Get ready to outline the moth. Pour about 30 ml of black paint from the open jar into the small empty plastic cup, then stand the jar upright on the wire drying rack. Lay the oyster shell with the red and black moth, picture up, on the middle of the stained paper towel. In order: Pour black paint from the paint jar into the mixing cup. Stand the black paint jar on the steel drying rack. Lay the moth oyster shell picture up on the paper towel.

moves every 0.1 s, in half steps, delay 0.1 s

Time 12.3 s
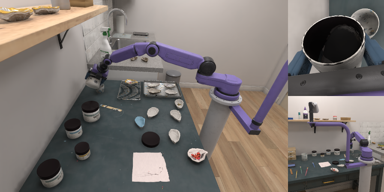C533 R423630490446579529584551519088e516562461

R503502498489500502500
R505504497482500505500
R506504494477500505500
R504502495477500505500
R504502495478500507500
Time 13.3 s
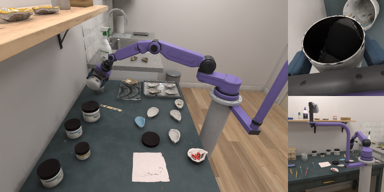C533 R425631489440580505580560502088e520561470

R501498502488500503500
R500498500489500502500
R501498502494500502500
hold
R500498500498500501500
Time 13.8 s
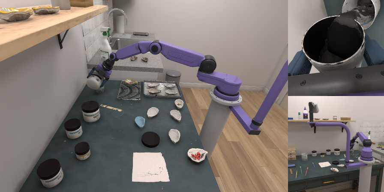C533 R425631489438578498578562496088e521563473

hold
hold
hold
hold
hold
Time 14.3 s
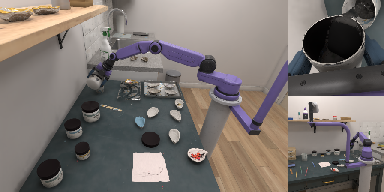C533 R425631489437578497578562496088e521563473

hold
hold
hold
hold
hold
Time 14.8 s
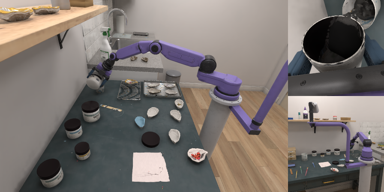C533 R425631489438578497578562496088e521563473

hold
hold
hold
hold
hold
